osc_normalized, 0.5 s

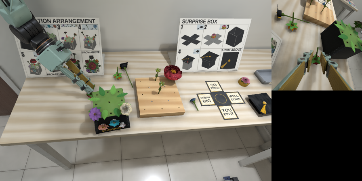R 731 34 58, 20 -67 -72, -73 -59 35, 29. Base. Camera 486 -419 671, 50 34 -80, 63 -77 6

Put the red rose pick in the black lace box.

[0.003, -0.023, -0.024, -0.001, -0.017, -0.005, 1.00, 0.000, 0.000, 0.000]
